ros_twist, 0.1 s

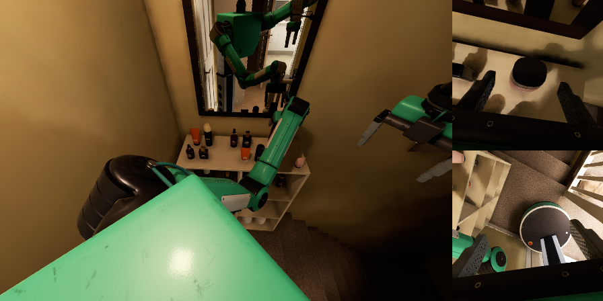R 542 -6 408, 5 1 -100, -16 -99 -2, 110. L 754 381 182, 39 44 -81, 73 -68 -1, 84. Camera 110 61 672, 46 53 -72, 75 -66 0

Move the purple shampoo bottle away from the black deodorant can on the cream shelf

right_twist: {linear: {x: 0.003, y: 0.003, z: -0.001}, angular: {x: 0.00, y: 0.00, z: 0.00}}
right_gripper: {position: 0.110}
left_twist: {linear: {x: 0.046, y: 0.060, z: -0.117}, angular: {x: 0.00, y: 0.00, z: 0.00}}
left_gripper: {position: 0.084}
